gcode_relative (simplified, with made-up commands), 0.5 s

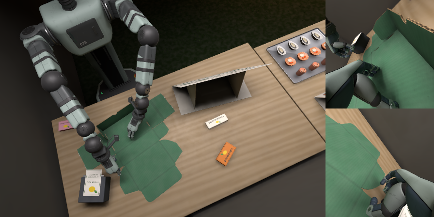R 725 -167 847, -8 1 -100, 99 -6 -8, 23, tips 14 15 90, 13 64 92, 5 37 62, -8 34 56. L 584 -15 793, 2 -1 -100, -47 88 -2, 81, tips 12 7 103, 18 -88 105, 3 -91 105, -11 -90 102. Base. Camera 904 51 1732, -34 12 -93, 48 87 -6

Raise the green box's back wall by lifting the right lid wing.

T1 G91 G1 X-0.1 Y-0.2 Z-0.5 A0.0 B0.0 C0.0 S23.0
T2 G91 G1 X-26.7 Y-3.4 Z1.1 A0.0 B0.0 C0.0 S80.5
T2 M100 (middle) -0.1 1.0 -0.2
